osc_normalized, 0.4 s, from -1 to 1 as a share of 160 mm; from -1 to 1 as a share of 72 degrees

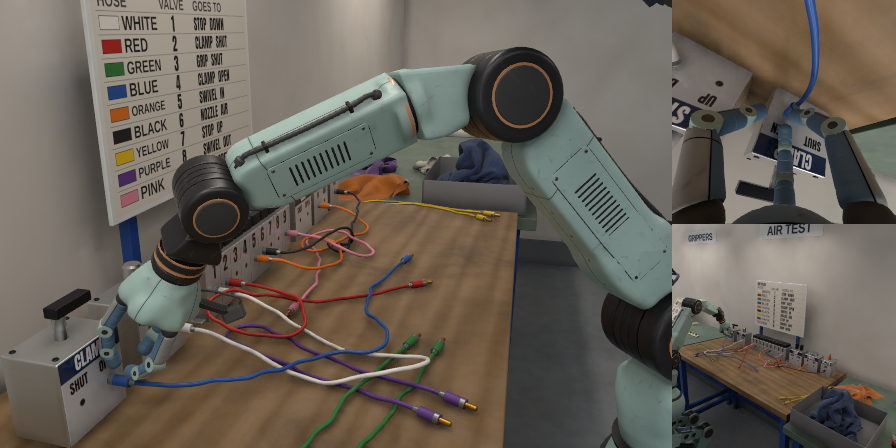R 618 234 73, 51 0 -86, 2 100 1, 24, tips 0 -30 144, 10 9 147, -14 10 150. Base. Camera 175 803 461, 28 -91 -30, -96 -29 -1

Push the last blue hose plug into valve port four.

[-0.258, -0.599, 0.150, 0.006, 0.008, -0.224, 0.71, 0.000, -0.019, 0.012, 0.006, -0.001, 0.001, 0.101, -0.035, -0.034, 0.000, 0.000, 0.000]
